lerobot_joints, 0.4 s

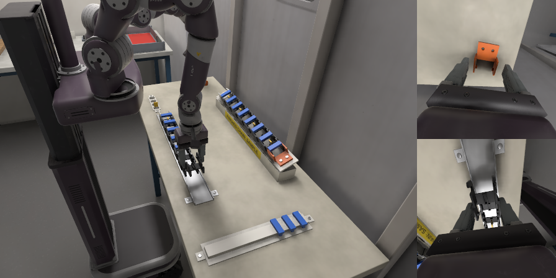R joints 28 26 48 116 -4 -11 -115, 253 -289 77, 1 1 -100, -100 0 -1, 55. L joints 26 89 -20 67 0 44 -34, 541 417 52, 0 0 -100, 15 99 0, 76. Torso joints 858. Base. Camera 50 -938 658, 30 75 -59, 93 -36 2
{"right_j1.pos": 28.3, "right_j2.pos": 25.8, "right_j3.pos": 48.4, "right_j4.pos": 116.4, "right_j5.pos": -3.8, "right_j6.pos": -10.9, "right_j7.pos": -114.6, "right_grip.pos": 58, "left_j1.pos": 25.6, "left_j2.pos": 88.9, "left_j3.pos": -20.0, "left_j4.pos": 67.4, "left_j5.pos": 0.3, "left_j6.pos": 43.7, "left_j7.pos": -34.5, "left_grip.pos": 81, "t1.pos": 857.5, "forward.pos": 0.0, "left.pos": 0.0, "turn_left.pos": 0.0}

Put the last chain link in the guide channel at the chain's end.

{"right_j1.pos": 29.9, "right_j2.pos": 28.1, "right_j3.pos": 49.1, "right_j4.pos": 114.3, "right_j5.pos": -0.8, "right_j6.pos": -11.7, "right_j7.pos": -118.7, "right_grip.pos": 48, "left_j1.pos": 25.6, "left_j2.pos": 88.9, "left_j3.pos": -20.0, "left_j4.pos": 67.5, "left_j5.pos": 0.2, "left_j6.pos": 43.6, "left_j7.pos": -34.4, "left_grip.pos": 81, "t1.pos": 857.6, "forward.pos": 0.0, "left.pos": 0.0, "turn_left.pos": 0.0}
